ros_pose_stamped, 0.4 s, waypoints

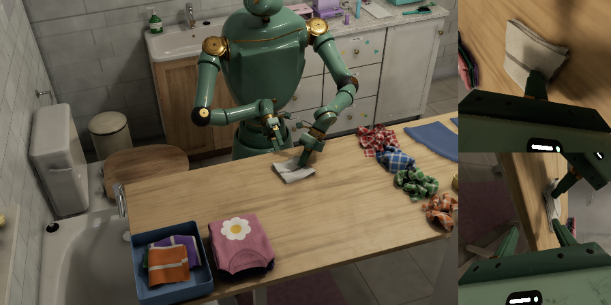R 486 -76 7, 90 3 -44, 44 1 90, 70. L 629 -37 19, 25 -57 -78, -26 74 -62, 0. Base. Camera 1988 -617 1243, -77 16 -62, 26 96 -7
right_pose: {position: {x: 0.4859, y: -0.0763, z: 0.0072}, orientation: {x: 0.592, y: 0.606, z: 0.381, w: 0.369}}
right_gripper: {position: 0.0696}
left_pose: {position: {x: 0.6294, y: -0.0368, z: 0.0194}, orientation: {x: -0.166, y: 0.930, z: -0.319, w: 0.079}}
left_gripper: {position: 0.0000}
base: {forward: 0.0000, left: 0.0000, turn_left: 0.000}

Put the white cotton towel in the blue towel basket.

right_pose: {position: {x: 0.4860, y: -0.0762, z: 0.0074}, orientation: {x: 0.592, y: 0.606, z: 0.381, w: 0.369}}
left_pose: {position: {x: 0.6065, y: -0.0365, z: 0.0158}, orientation: {x: -0.155, y: 0.933, z: -0.317, w: 0.075}}
left_gripper: {position: 0.0018}
base: {forward: -0.0001, left: 0.0000, turn_left: 0.000}
